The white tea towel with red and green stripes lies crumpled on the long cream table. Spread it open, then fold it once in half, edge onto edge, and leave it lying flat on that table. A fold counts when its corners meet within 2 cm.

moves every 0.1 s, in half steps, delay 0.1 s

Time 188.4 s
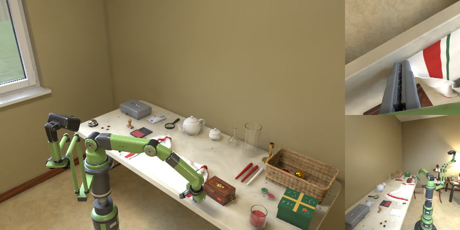C527 R530790551503593537439472574011

R500396508492492500539
R500400531485488500500
R501416558482482499500
R504430573478478498500
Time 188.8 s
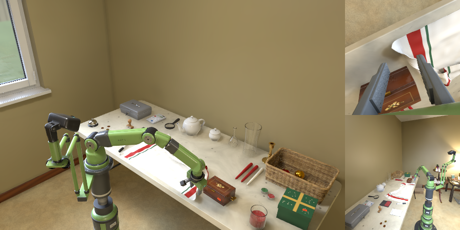C527 R530771556501596530434478572050

R505440584474476497500
R504442586472474497500
R504442586472474497500
R506446588474476495530
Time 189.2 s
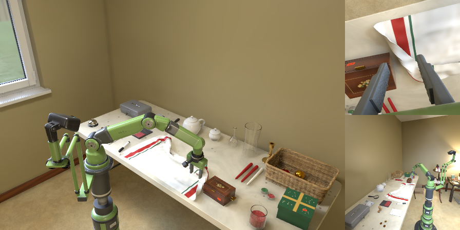C527 R531759573500599511422493562050

R513454594481478493500
R517464600488480491500
R525476604495482488500
R529486609499482487500
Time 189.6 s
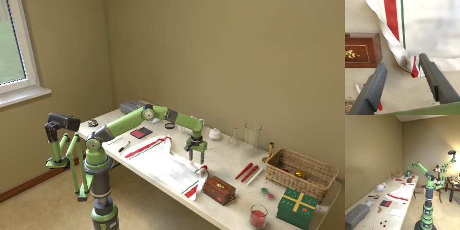C527 R534751592505600501414504550073

R531492609504484486500
R531492609504484486500
R533490610504484485500
R533492612504484485500
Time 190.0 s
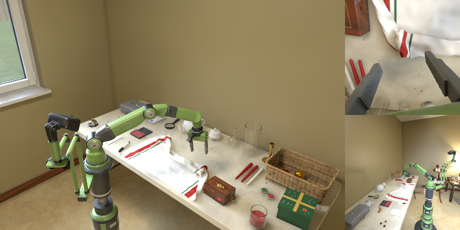C527 R541749614514599504409511540080

R529492609506484485500
R529492603505484487500
R519494569503490490500
R509498529
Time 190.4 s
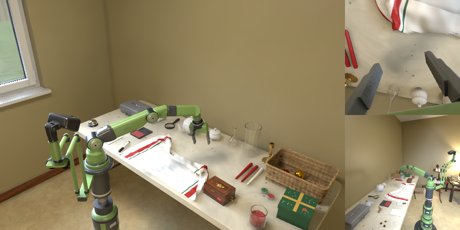C527 R546748633522597508407518532080

hold
hold
hold
hold
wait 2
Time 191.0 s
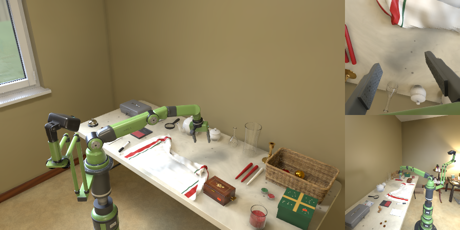C527 R546748634523597508407519532080

hold
R498520477496484501460
R495538455493470502460
R495550441491462504460
R492548442491462504460
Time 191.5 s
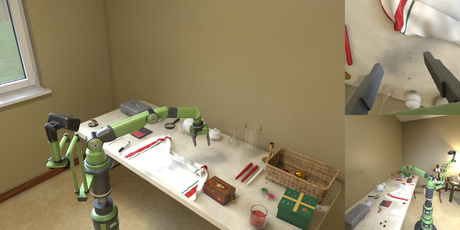C527 R545753627520598508403519516063

R491548440489460503466
R493546440491460504500
R493548440491460504500
R493548440491462504500
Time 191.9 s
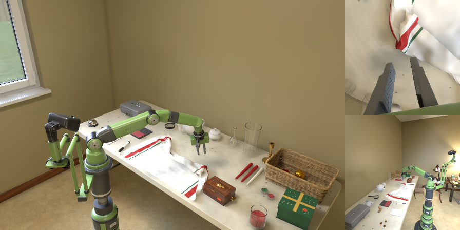C527 R544763615516599506402516487029

R494546443491462504500
R497546441489462503500
R496552443491462504500
R495558447491466502500
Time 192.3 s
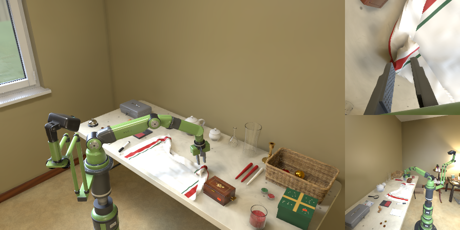C527 R543773604512599504409512461029

R497564462493476502500
R499562481496486501500
R500554494
R501544498
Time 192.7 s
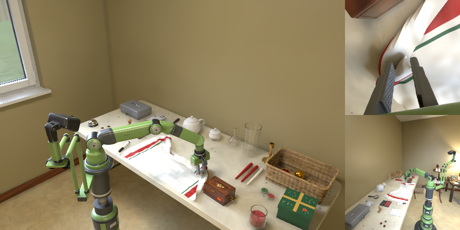C527 R543784598511599502414510450029

R502538501
R502536501500500500493
R504526501
R505514503500500500486
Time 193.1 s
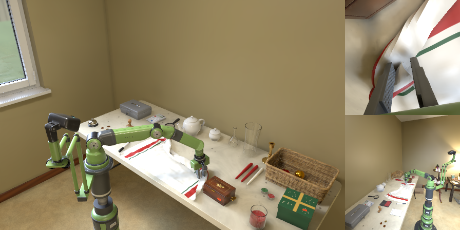C527 R543791598511599502414510450028

R507504504
R507504504500500500494
R509504504
R509504506500500500495
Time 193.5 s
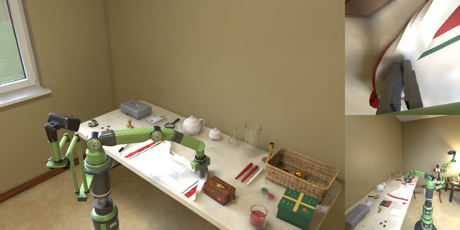C527 R545793599511599502414510450007

R509504506
R507504504
hold
hold
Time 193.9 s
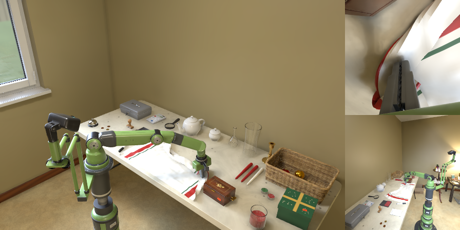C527 R546793600510599502414510450002

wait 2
R511464507501506496500
R519430513504510493500
R522406518504512491500
R518408519504512493500
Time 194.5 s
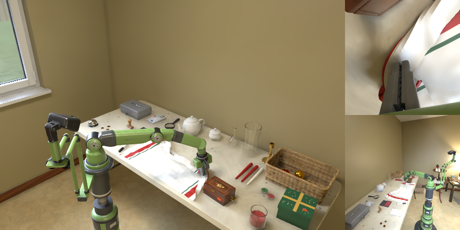C527 R548785602514599503412514454002

R517406521504512493500
R517406521504512493500
R517406521506514491500
R518412519506512491500
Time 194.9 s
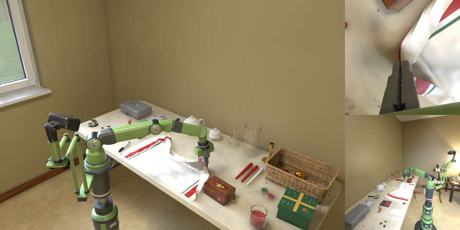C527 R552766606519598504410519462002

R512442511503508495500
R505476505
hold
hold
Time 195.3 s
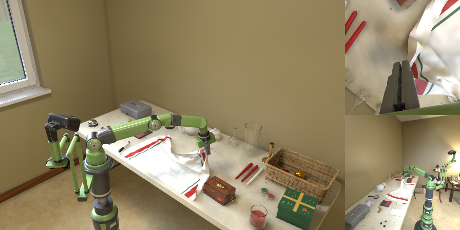C527 R554756608523597505409523467002

hold
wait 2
R500502500
hold
hold
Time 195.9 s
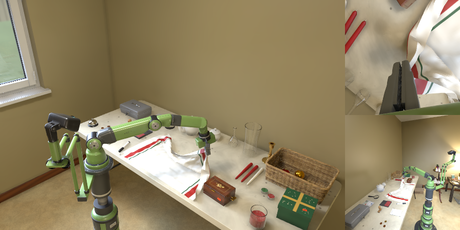C527 R554756608523597505409523466002

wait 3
R525492517505504487500
R550486532511508474500
R562480541515508467500
R564476541515508465500
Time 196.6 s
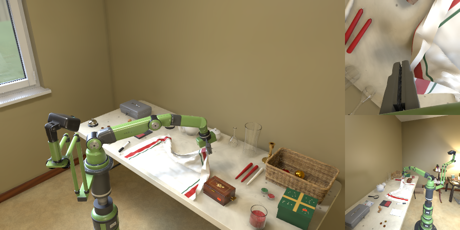C527 R559755612533594509411534471002

R564474541515510465500
R563476543517510465500
R561484543517510465500
R557492542517508465500
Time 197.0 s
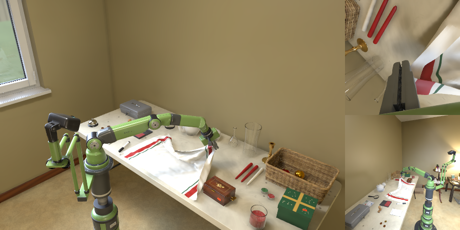C527 R570751619552584515418554479002

R554502539517508465500
R548514537519508468500
R545530534521508468500
R539544525520508470500
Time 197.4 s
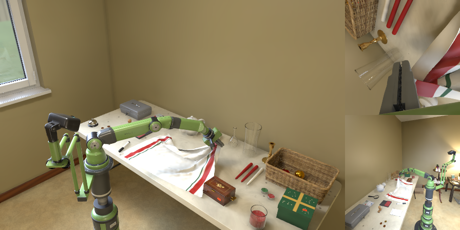C527 R581752628572567521433574493002

R522568504515508483500
R501590482508510500500
R486602465503510511500
R481598462501508513500
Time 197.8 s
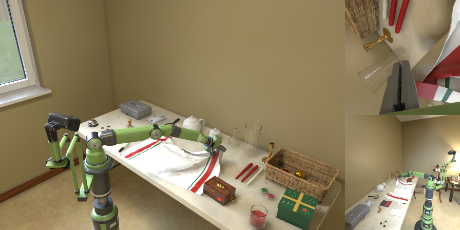C527 R584766628578559522439579504002

R486564474499504510500
hold
hold
hold
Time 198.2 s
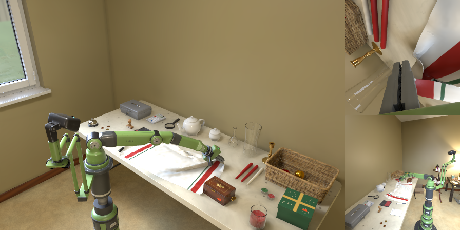C527 R582777623575563520435576505002

R500500500
hold
R496510499
R489526495499500504500
R484540492498500508500
R478544490497500512500
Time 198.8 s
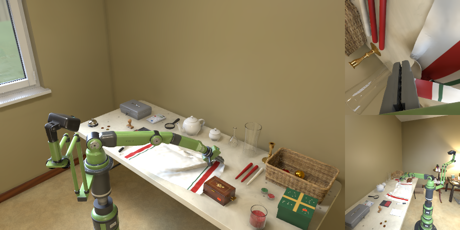C527 R581780623574565519434575505002

R481534493497500510516
R489518495
hold
hold
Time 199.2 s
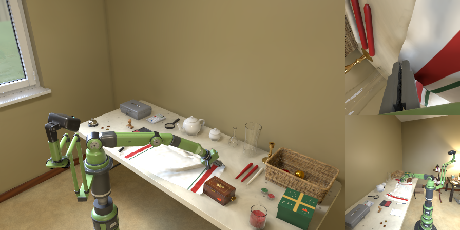C527 R578786621570568518430571504011

hold
hold
R494482500499500502500
R482452497498500506500
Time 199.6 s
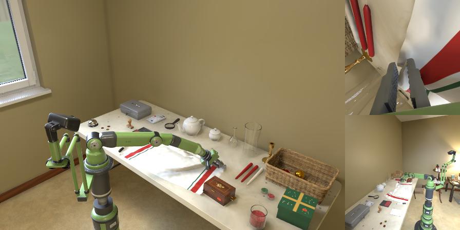C527 R578785621570569518430571504018

R468424498496498509532
R450414503492494514500
R435420512490490522500
R427434520486484529500
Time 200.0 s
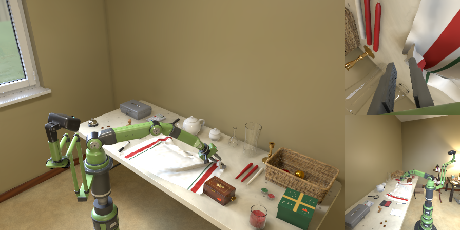C527 R571771621565574518425566500036

R425450528483482533500
R426460530483480533500
R424462530483480533500
R426464530483478533500
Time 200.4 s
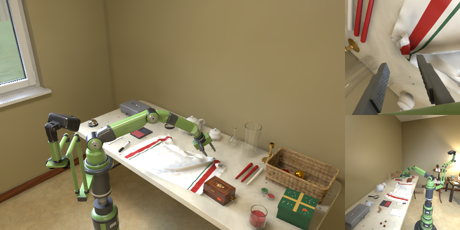C527 R556761626546587516414548484050

R425464534481478532540
R420464543482476530500
R416468554485476527500
R413476570488476524500
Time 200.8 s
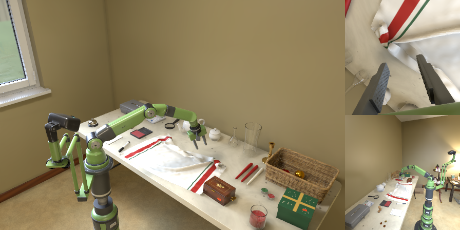C527 R541754634525596510410527466059

R415484579489476518500
R416490585490476514500
R417492588493476511500
R419492588493476511500
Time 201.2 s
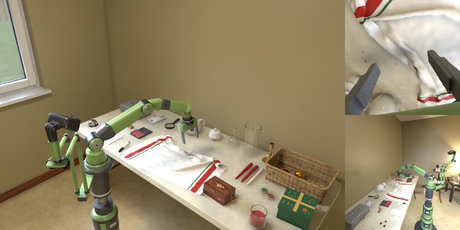C527 R524750649513599506415514450090

R420492587493476511500
R420494587493476511500
R420494587496476509500
R422494587496476509500
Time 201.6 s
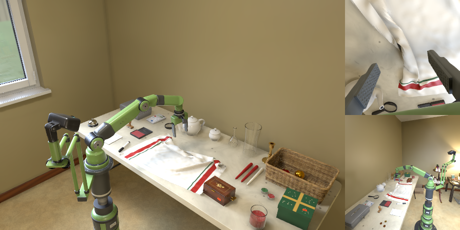C527 R508749666506600502424506436090

R425494582496478509500
R451496553496486507500
R480498522
hold
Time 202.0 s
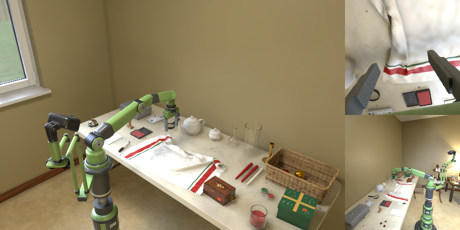C527 R496748680501600500432500427090

hold
hold
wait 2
R502498501
hold
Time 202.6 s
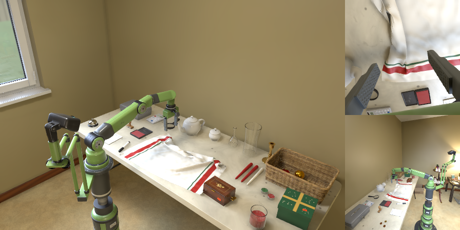C527 R496748680500600500432500427090

hold
hold
R517544498503508495460
R534586496508516492460
R543612495511522490460
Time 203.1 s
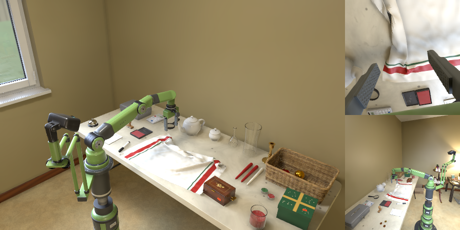C527 R498753680502600501430502429088

R542608497513522491460
R538606497513520491460
R533598500510516492500
R520584501506512493500
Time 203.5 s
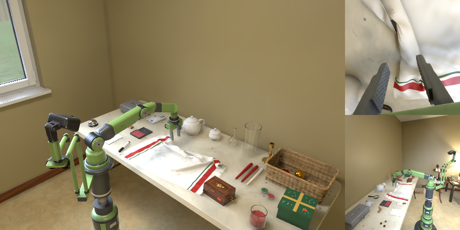C527 R506774679508599508421512440034

R512572501
R504554501
R502544501
R500538500
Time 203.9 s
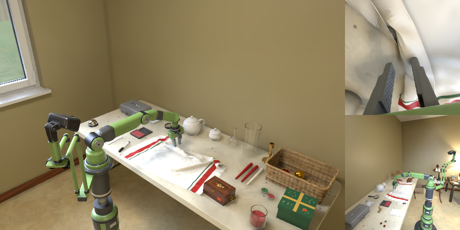C527 R508787679511599510419514443030

R500536500500500500493
R499524498
R495514497500500500485
R493504496
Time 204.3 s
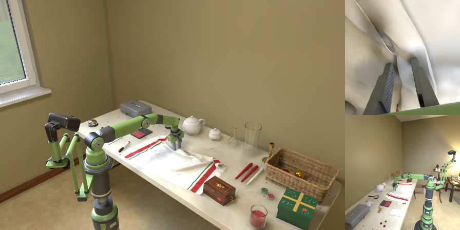C527 R508793679511599510419514443030

R491506494500500500479
R491508494
R491508494500500500471
R493506494
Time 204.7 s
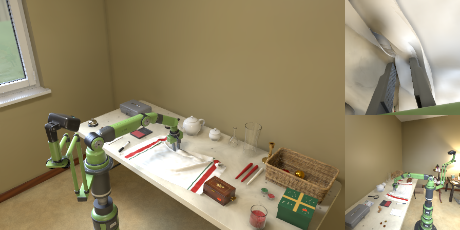C527 R506793678511599510419514443021

R493504496
R493506496
hold
hold
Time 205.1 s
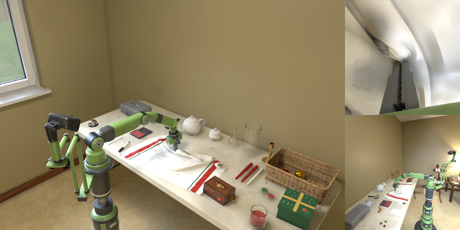C527 R505794677511599510419515443002

hold
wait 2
R511470507501496498500
R521438516501494496500
R527414524503492495500
